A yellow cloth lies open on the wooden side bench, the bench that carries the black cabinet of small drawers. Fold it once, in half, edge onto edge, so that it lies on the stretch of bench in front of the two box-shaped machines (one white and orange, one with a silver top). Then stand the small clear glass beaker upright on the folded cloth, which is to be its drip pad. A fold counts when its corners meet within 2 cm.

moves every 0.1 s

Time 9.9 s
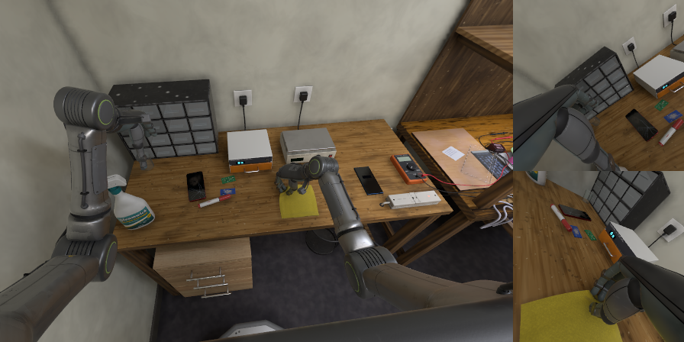C551 R531698386500600500424500565010t518541648i528570649m507568649r488548578l474546571e571648289 L419622371500600500512500401114t518513647i525376648m505376649r485375645l467377622e405631292

Rt500505500i500496500m500495500
R500501499t500505500i500496500m500495500
Rt500506499i500496500m500495500
Rt500507499i500496500m500494499
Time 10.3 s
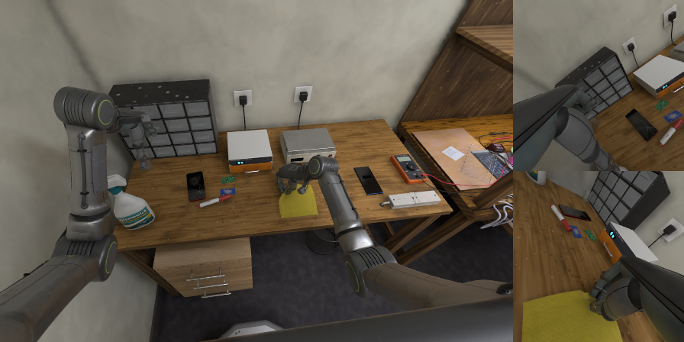C551 R531698386500600500424500565002t518544649i528565649m508563650r488548578l474546571e571648289 L419622371500600500512500401114t518513647i525376648m505376649r485375645l467377622e405631292

Rt500503499i500495500m500493499
Ri500495500m500498499
Ri500494500
Rt500506498i499498499m499496498
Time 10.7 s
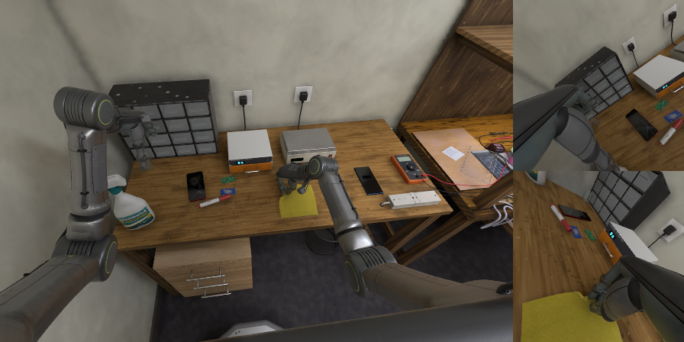C551 R531698386500600500424500565001t518543649i529561650m508562650r488548578l474546571e571648289 L419622371500600500512500401114t518513647i525376648m505376649r485375645l467377622e406631292

Rt501512497i499497498m499493498r500500498l501501499
Rt502519494i498495497m499490496r500500496l501500497
Rt502523493i498493497m499489495l501501497
Ri498493497r500500496l501500497
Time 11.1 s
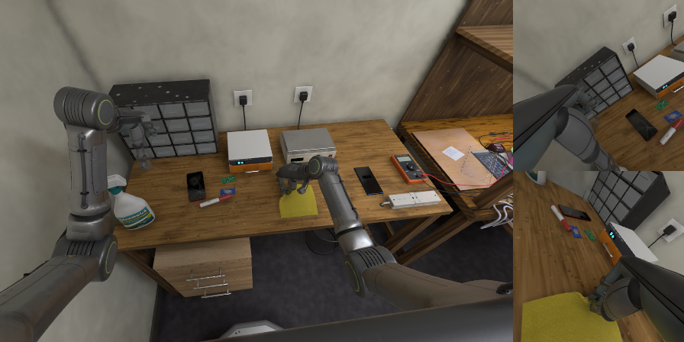C551 R531698386500600500424500565000t517543649i528559649m508560650r488548575l475547568e571648289 L419622371500600500512500401114t518513647i525376648m505376649r485375645l467377622e406631292

R506495496r500500497l501501497
R512485492m499489495r500500497
R516477490r500501497l500500497
R516474490t502523493r500501497l500500497
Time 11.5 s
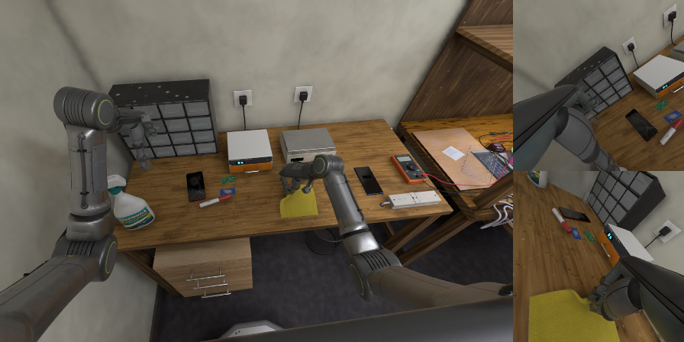C551 R534693383500600500424500565000t517543649i528559649m509560650r489548571l475547564e574648287 L419622370500600500512500401114t518513647i525376648m505376649r485375645l467377622e405631291

R512479492i498492497r500501497
Rt502524492r499501497l500501498
Rl500501498
Rr499501498
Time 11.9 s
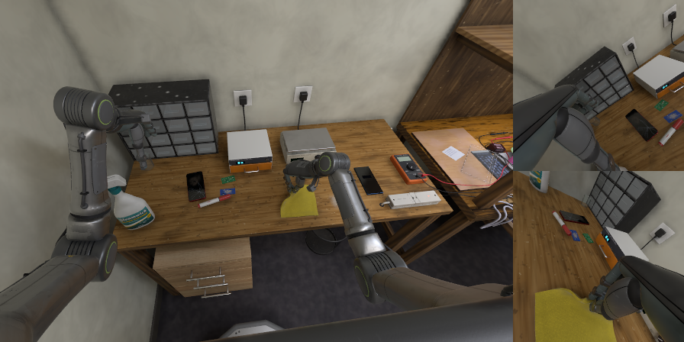C551 R536689382500600500424500565000t518543650i528559649m509560651r488549568l474548561e577648287 L419622371500600500512500401114t518513647i525376648m505376649r485375645l467377622e405631292

Rr500502499l500501499
Rr500502499
R503497496500497500500
R507495492500493499500
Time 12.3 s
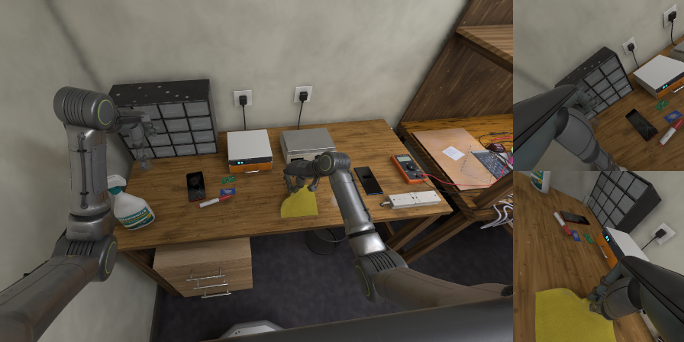C551 R537689382500600500423500564000t518543650i528559649m509560651r488551567l474549561e577648287 L419622371500600500512500401114t518513647i525376648m505376649r485375645l467377622e405631292

R512493487501487499500
R516491482501482500500
R519492481501479500500
R520494483501478500500
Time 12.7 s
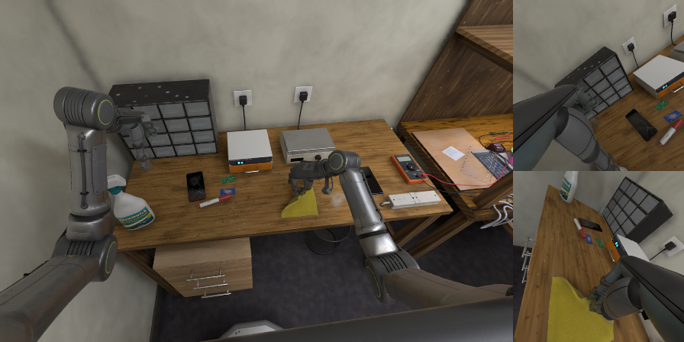C551 R542687376501600502411500546000t518543650i528559649m509560651r488551567l474549561e583648286 L419622371500600500512500401114t518513647i525376648m505376649r485375645l467377622e405631292

R519498486501477500500
R518502488500477500500
R517504490500477500500
R515505493500477500500 L500499499
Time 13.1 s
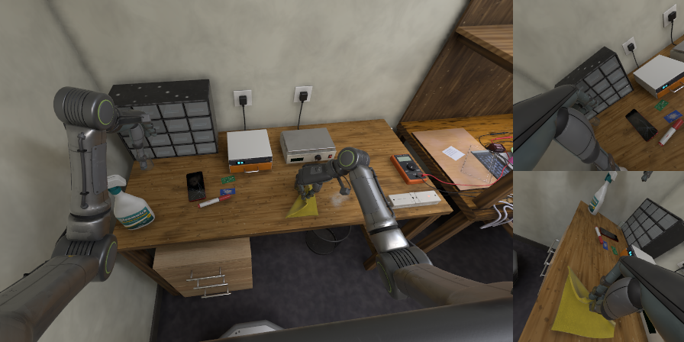C551 R548688372500600503402500520000t518543650i528559649m509560650r488551567l474549561e590645288 L419622371500600500512500401114t518513647i525376648m505376649r485375645l467377622e405631292

R512504498501477500500
R509504502501477500500
R506504505501477500500
R505503506501477500500
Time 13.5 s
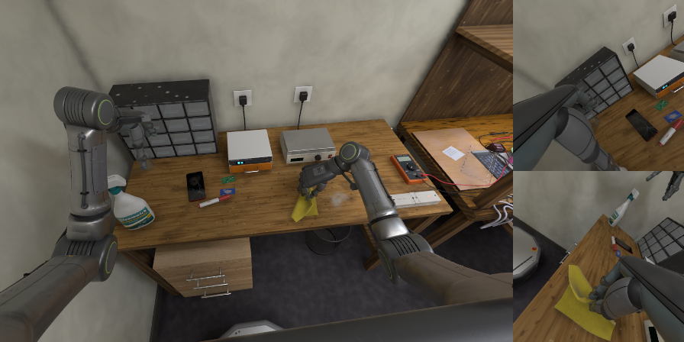C551 R552690373499600504400500492000t518543650i528559649m509559650r488551567l474549561e591642295 L419622371500600500512500401114t518513647i525376648m505376649r485375645l467377622e405631292

R504503507501477500500
R504503507501477500500
R502502508501478500500
R500502509501478500500
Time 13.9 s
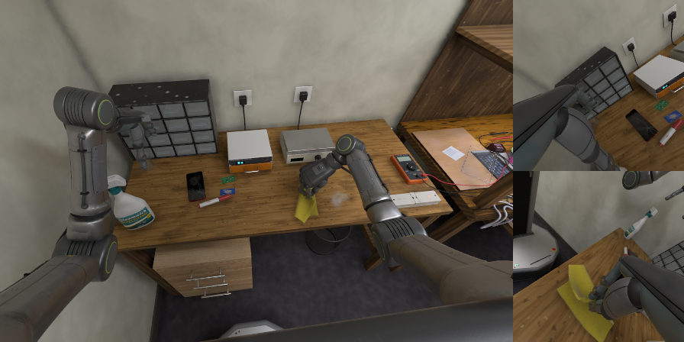C551 R553691376497600505406499465000t519543650i528559649m509559650r488551567l474549561e588636304 L419622370500600500512500401114t518513647i525376648m505376649r485375645l467377622e405631292

R499501510501477500500
R498501510501477500500
R498501510501477500500
R497502509501477500500
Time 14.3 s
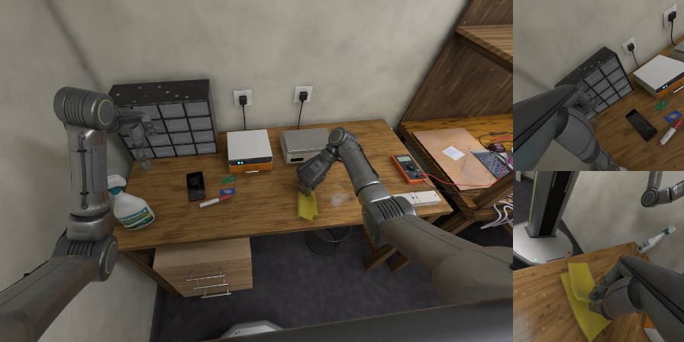C551 R552692380495600506419499441000t519543650i528559649m508559650r488551567l474549561e583629314 L419622370500600500512500401114t518513647i525376648m505376649r485375645l467377622e405631291

R497502510501478500500
R496502510501479500500
R497502509501482500500
R497501506501486500500
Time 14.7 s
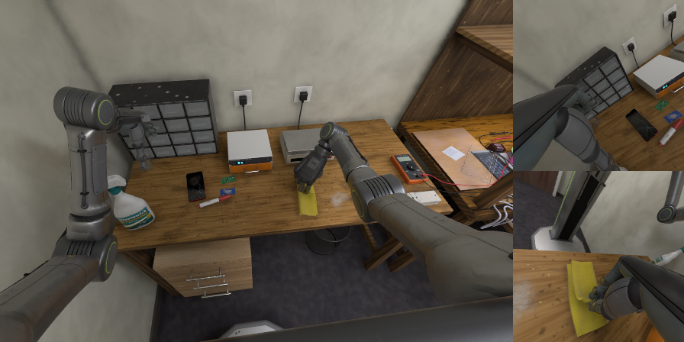C551 R551694384493600505436500423000t519543650i528559649m508559650r488551567l474549561e576620324 L419622370500600500512500401114t518513647i525376648m505376649r485375645l467377622e406631291

R498500503501491500500
hold
hold
R500498498
hold
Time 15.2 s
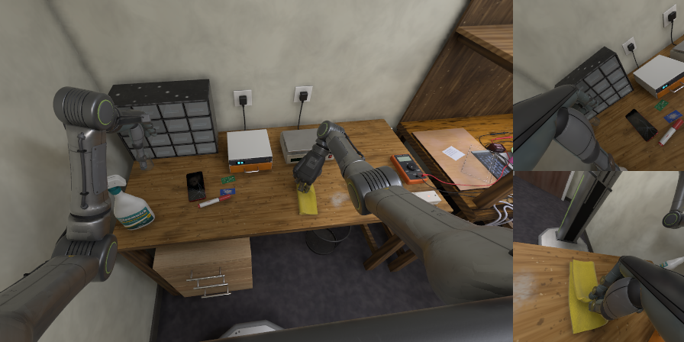C551 R551694385493600505441500420000t519543650i528560649m508558650r488551567l474549561e573617327 L419622370500600500512500401114t518513647i525376648m505376649r485375645l467377622e405631291

hold
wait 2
R500498497
R500498496
hold
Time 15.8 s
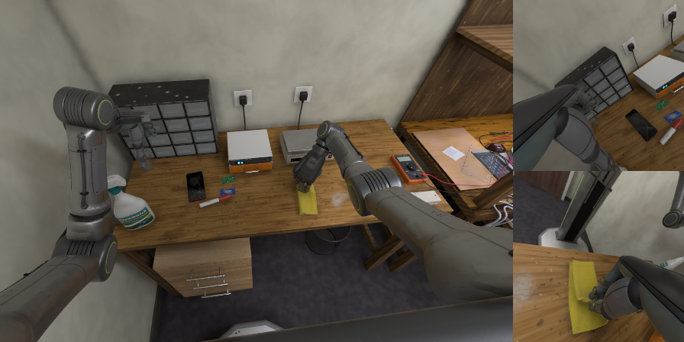C551 R551694385493600506440500420000t519543650i528560649m508558650r488551567l474549561e573617327 L419622370500600500512500401114t518513647i525376648m505376649r485375645l467377622e405631291

R500498497
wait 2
Rt500523492i498493497m498492495
Rt499510496i500504500m499503498r500499502l501499502
Rt499488499i501520502m500519500r500498504l501498507
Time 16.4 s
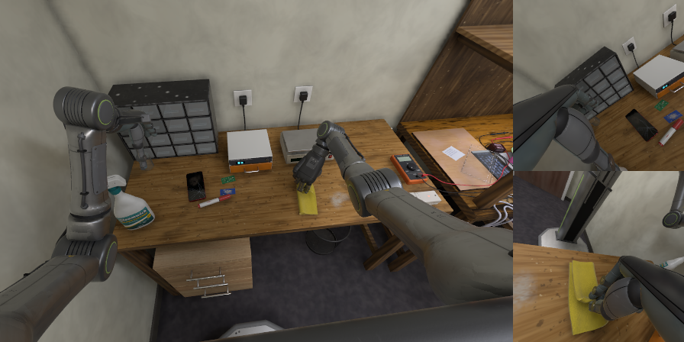C551 R550694385493600505440500420001t519543649i528561650m507561649r488550568l474549562e573618327 L419622370500600500512500401114t518513647i525376648m505376649r485375645l467377622e405631291

Rt499474499i501532500m500532501r500497509l501498506
Rt499471499i501530498m500525500r500499506
Rt500484499i499517498m500518499r500500503l500500502
Ri499507499m500508499r500500503l500500502
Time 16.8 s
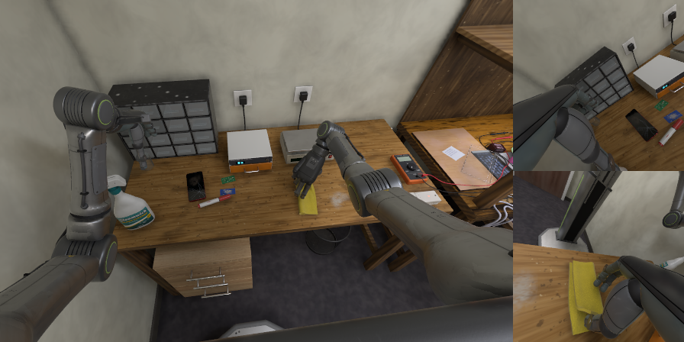C551 R551694385493600505440500420057t518517648i529593649m508590649r488548575l475547567e573618327 L419622370500600500512500401114t518513647i525376648m505376649r485375645l467377622e405631291

Rl500500502
Ri500501500l500500502
Rr500500502
Rl501500501
R500498498
R500495498
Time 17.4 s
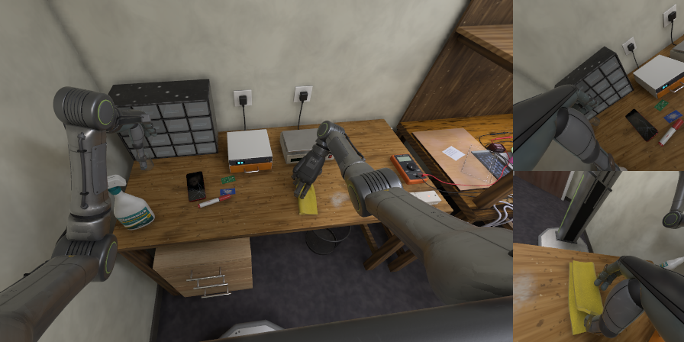C551 R550694385493600505440500420060t518516648i528595649m508595649r488548579l475547570e573618327 L419622370500600500512500401114t518513647i525376648m505376649r485375645l467377622e405631291

R501486499501503501500
R503477500503506502500
R504469500504509503500
R503466499505510504500
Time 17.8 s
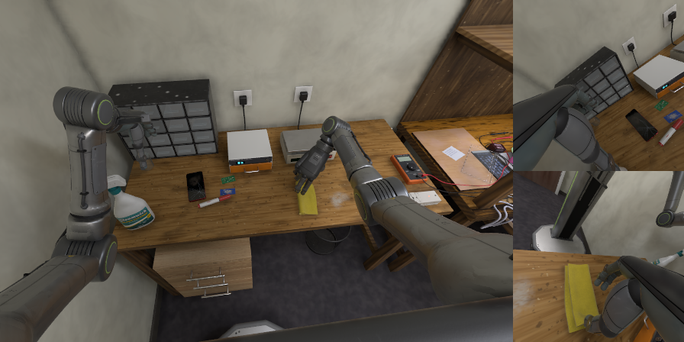C551 R551686385491599509435502424060t518516648i528595649m508595649r488548579l475547570e578621323 L419622370500600500512500401114t518513647i525376648m505376649r485375645l467377622e405631291

R502462498506513504500
R501459496507516505500
R500456494508518506500
R500454494509519507500
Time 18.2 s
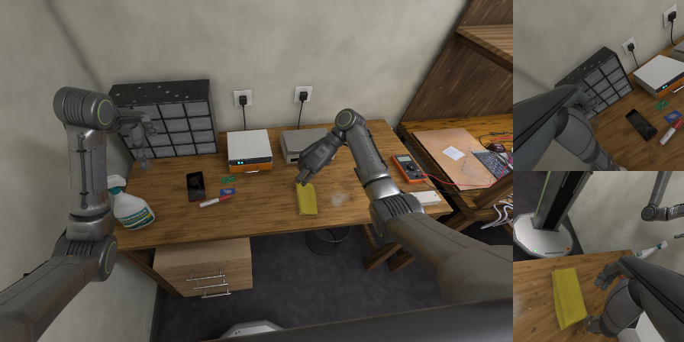C551 R552672385489597520422504438060t518516648i528595649m508595649r488548579l475547570e587628315 L419622370500600500512500401114t518513647i525376648m505376649r485375645l467377622e405631291

R499453494509520508500
R499452494509520508500
R499454493509519508500
R499457494508518507500
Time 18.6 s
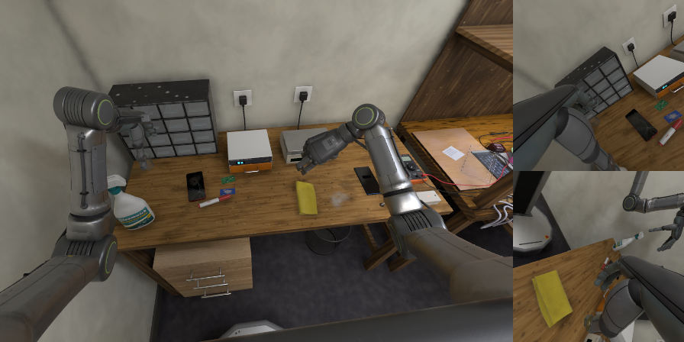C551 R551656384487593533409503459060t518516648i528595649m508595649r488548579l475547570e598631306 L419622370500600500512500401114t518513647i525376648m505376649r485375645l467377622e405631291

R499465495507515506500
R498473496505511504500
R499484498503506503500
R499492499
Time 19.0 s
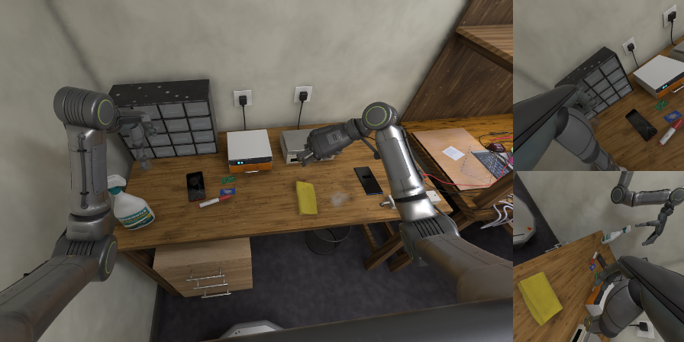C551 R551648383488591540405501470060t518516648i528595649m508595649r488548579l475547570e603632302 L419622371500600500512500401114t518513647i525376648m505376649r485375645l467377622e405631292

hold
hold
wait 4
R500500500
hold
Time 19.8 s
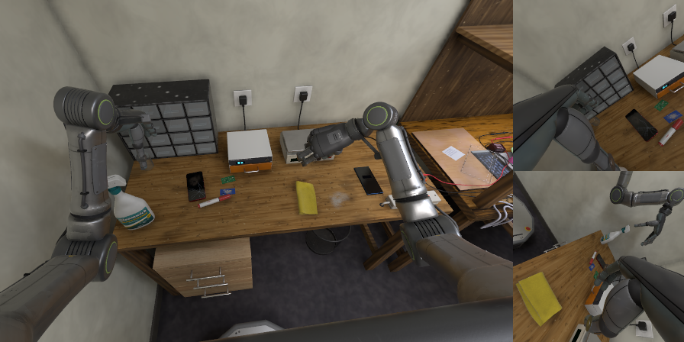C551 R551647383487591540405500470060t518516648i528595649m508595649r488548579l475547570e604632302 L419622371500600500512500401114t518513647i525376648m505376649r485375645l467377622e405631292

hold
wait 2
Lr500502500
Li501500500m501500500r500523500l501509504
Li503500500m502500500r501561484l504542506
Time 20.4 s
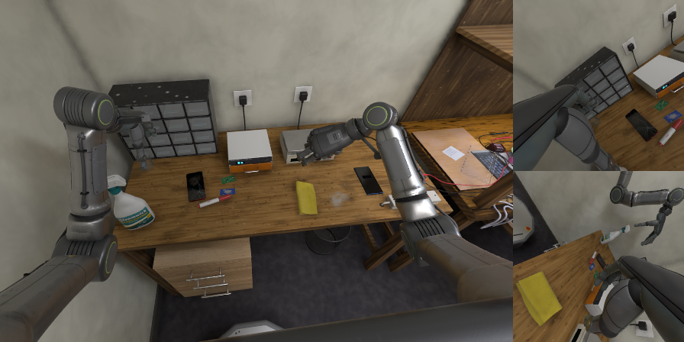C551 R551648384487591540405500470060t518516648i528595649m508595649r488548579l475547570e604632302 L419622370500600500512500401114t518513647i525376648m505376649r485382645l467379624e405631292

Lm502500500r503572448l508571483
Lm502500500r503547438l507561453
Lr501514455l504530446
Lr501500483l501504467
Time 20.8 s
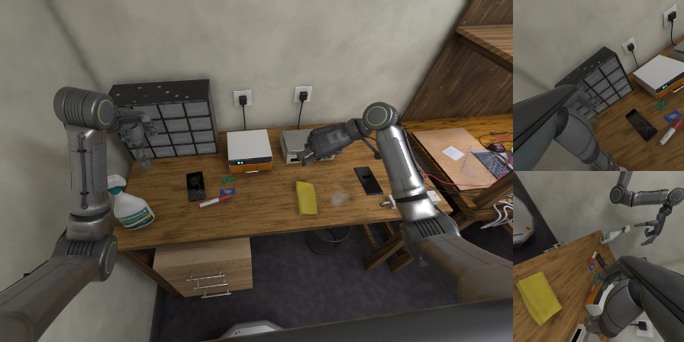C551 R551648384487591540405500470060t518516648i528595649m508595649r488548579l475547570e604632302 L419622370500600500512500401114t518513647i528376648m508376649r488453583l474455584e405631292

Lr500499496l501500491
Lt500498501i500504501m500502500r500500499l500499496
L498500502502496499500t500495501i500507501m500505500r500500499
L496502505504492498500i500507500m500505500
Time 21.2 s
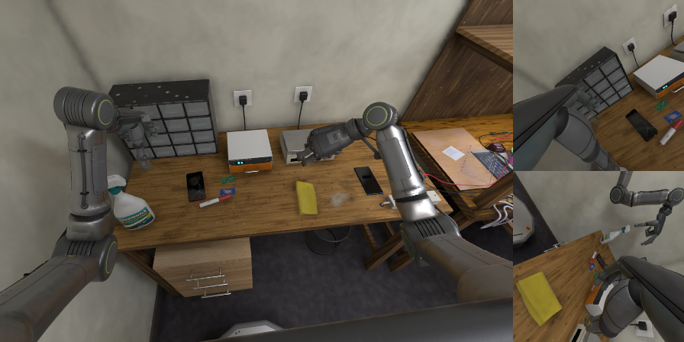C551 R551648384487591540405500470060t518516648i528595649m508595649r488548579l475547570e604632302 L419622371500600500513500401114t518511647i528380649m508378649r488452579l474453571e405631291

L493504509507487497500t500495501i500504500m500505500
L492506512508483497500m500504500
L491507514510481496500m500503500
L491507514510480496500
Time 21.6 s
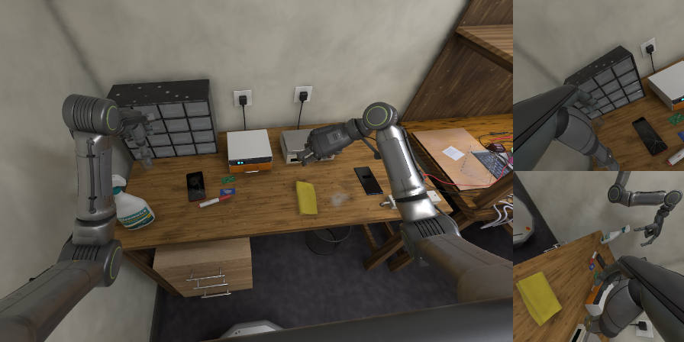C551 R551648384487591540405500470060t518516648i528595649m508595649r488548579l475547570e604632302 L417624375503600509531508405105t518506648i528384649m508383649r488452579l474453571e408634289

L491507514511480496500
L491507514511480496500t500502499
L491507515511480496500t500498500i500503500m500504500r500500499
L490507515510479496500t500501500i501500500m500501500r500499500
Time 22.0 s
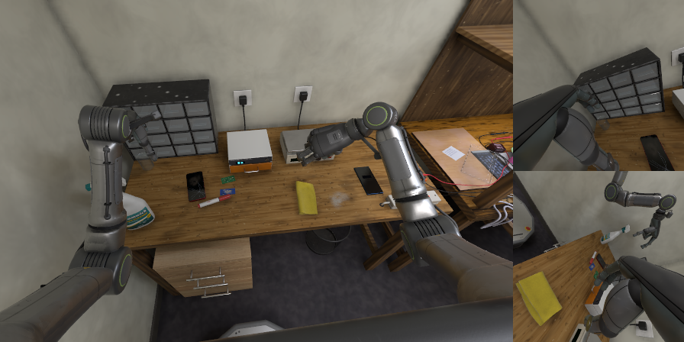C551 R551648384487591540405500470060t518516648i528595649m508595649r488548579l475547570e604632302 L414626382505597523553516417103t518506648i528385649m508385649r488452578l474453571e414638286

L490508515510479496500t500499500r500500501
R499499499 L489509515510479496500t500499500i500498500m500498500r500500501
L488510514511479497500
L488510514511480497500
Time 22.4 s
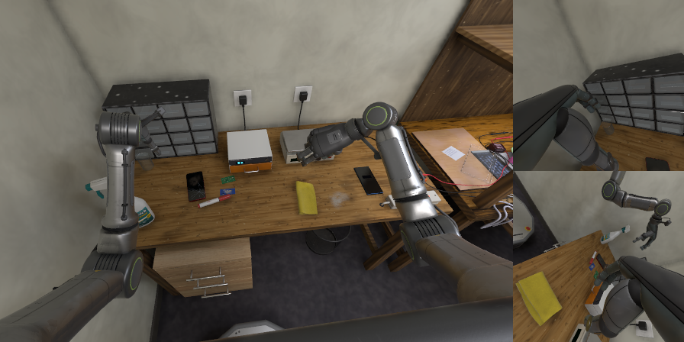C551 R551648384487591540404500470060t518516648i528595649m508595649r488548579l475547570e604632302 L410629388503594535573522435102t518504649i528384649m508384649r488452579l474453571e420640285

L487510514511480497500
L486511515510480496500
L485512515510479496500
L484512515510479496500
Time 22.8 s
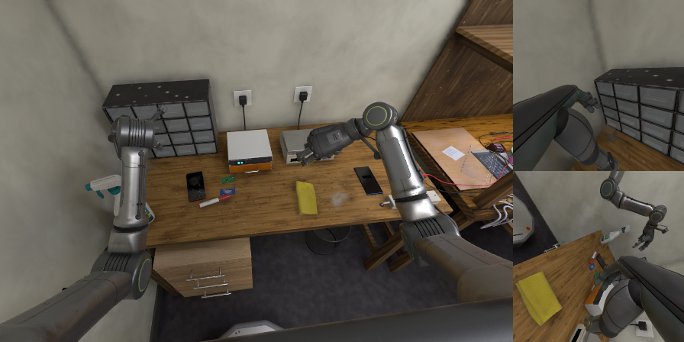C551 R551648384487591540404500470060t518516648i528595649m508595649r488548579l475547570e604632302 L405633394498589546587524458102t518504649i528384649m508384649r488452579l474453571e424640285

L483513514511479496500
L483513514511479496500
L482514514510479496500
L481514514510480496500
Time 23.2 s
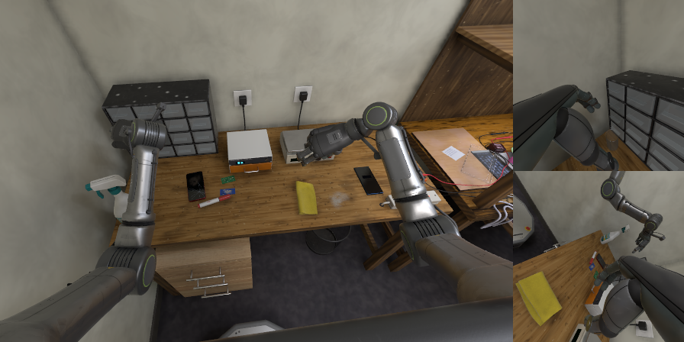C551 R551648384487591540405500470060t518516648i528595649m508595649r488548579l475547570e604632302 L399638400489583555596523484102t518504649i528384649m508384649r488452579l474453571e426639288

L480515514510480496500
L480516514510480496500
L480516515510479496500
L481515515510480496500
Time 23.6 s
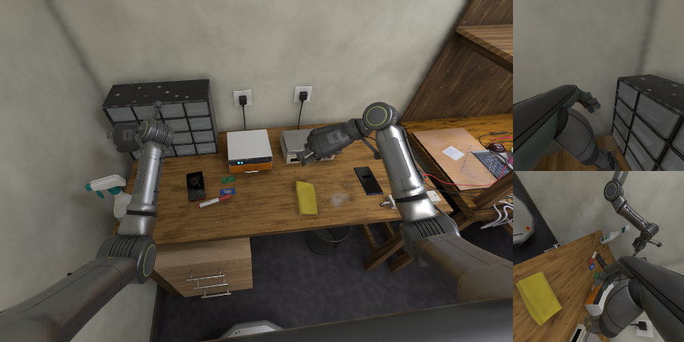C551 R551648384487591540404500470060t518516648i528595649m508595649r488548579l475547570e604632302 L391643405479577561598518510102t518504649i528384649m508384649r488452579l474453571e426635293

L481514514510480496500
L483513512509482496500
L486510510507485497500
L489507507505489498500
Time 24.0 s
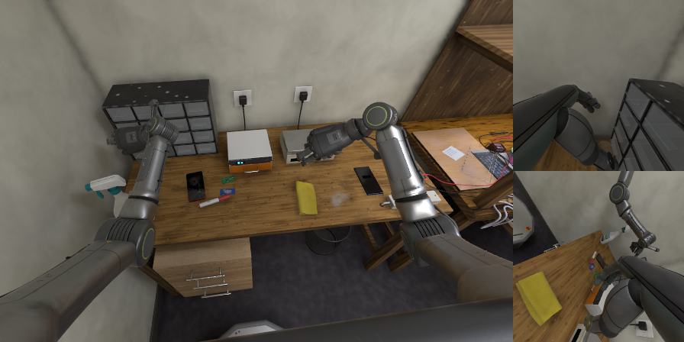C551 R551648384487591540404500470060t518516648i528595649m508595649r488548579l475547570e604632302 L385648410469571563594511533102t518504649i528384649m508384649r488452579l474453571e426628300

L493503503
hold
hold
hold
hold
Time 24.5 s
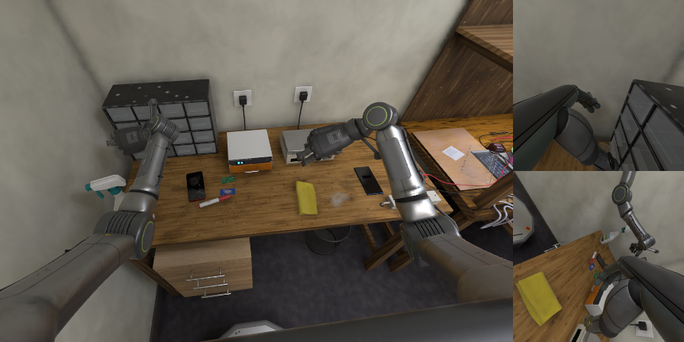C551 R551648384487591540405500470060t518516648i528595649m508595649r488548579l475547570e604632302 L383649412466570563592510538102t518504649i528384649m508384649r488452579l474453571e425626303

hold
hold
L499498498
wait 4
R500502499e498503502 L500503498e500500503
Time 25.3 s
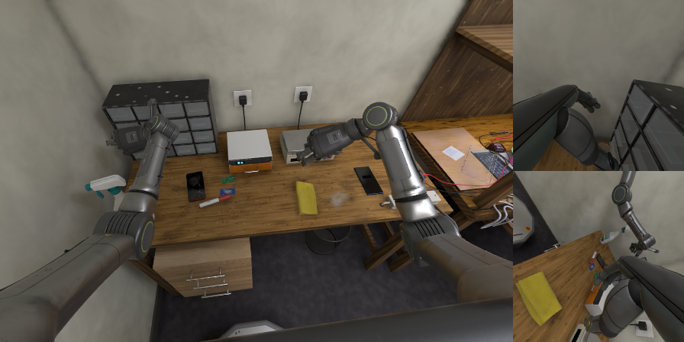C551 R551648384487591540405500470060t518516648i528595649m508595649r488548579l475547570e604632302 L383649412466570563592510538102t518504649i528384649m508384649r488452579l474453571e425626303

R500509499e498510502 L500510498e500507503
R499518499e498518502 L500519498e500515503
R499526499e497525501 L499526499e500521503
R499530499e496528500 L499530499e500523503
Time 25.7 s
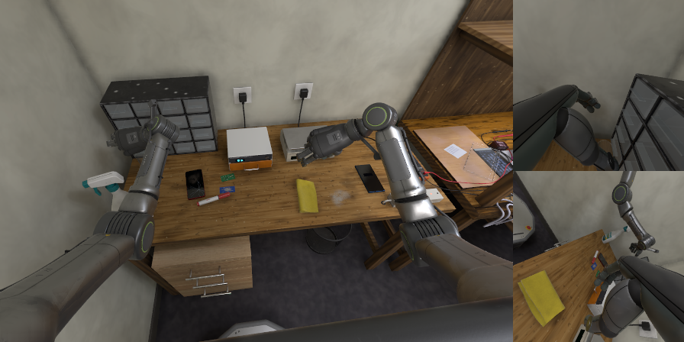C551 R551648384487591540404500470060t518516648i528595649m508595649r488548579l475547570e604632302 L383650411466570563592510538102t518504649i528384649m508384649r488452579l474453571e425626303

R500529499e497527500 L499528499e500523503
R499526498e498526501 L500526498e500522503
R499523498e498525502 L500524498e500522503
R499524498e498525502 L500525498e500522503
